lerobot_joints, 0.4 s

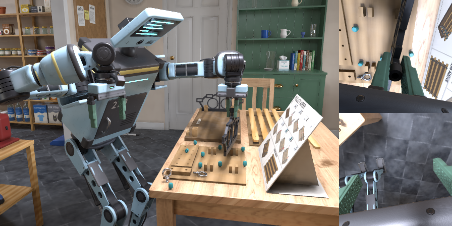R joints 138 76 -85 119 -75 107 -134, 402 -380 1006, 0 0 -100, 0 -100 0, 110. L joints 125 16 -82 69 90 -100 -23, 608 95 954, 0 0 -100, 97 24 0, 17. Torso joints 354. Base. Camera 1120 -1016 1250, -58 78 -23, 80 59 -2
{"right_j1.pos": 137.6, "right_j2.pos": 76.2, "right_j3.pos": -84.7, "right_j4.pos": 119.4, "right_j5.pos": -75.4, "right_j6.pos": 106.6, "right_j7.pos": -134.5, "right_grip.pos": 100, "left_j1.pos": 124.6, "left_j2.pos": 16.5, "left_j3.pos": -82.2, "left_j4.pos": 69.0, "left_j5.pos": 89.9, "left_j6.pos": -99.5, "left_j7.pos": -23.2, "left_grip.pos": 15, "t1.pos": 354.2, "forward.pos": 0.0, "left.pos": 0.0, "turn_left.pos": 0.0}

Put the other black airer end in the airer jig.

{"right_j1.pos": 137.5, "right_j2.pos": 76.3, "right_j3.pos": -84.7, "right_j4.pos": 119.5, "right_j5.pos": -75.5, "right_j6.pos": 106.6, "right_j7.pos": -134.4, "right_grip.pos": 100, "left_j1.pos": 125.1, "left_j2.pos": 36.1, "left_j3.pos": -79.9, "left_j4.pos": 96.6, "left_j5.pos": 95.1, "left_j6.pos": -102.0, "left_j7.pos": -48.5, "left_grip.pos": 0, "t1.pos": 354.8, "forward.pos": 0.0, "left.pos": 0.1, "turn_left.pos": 0.0}
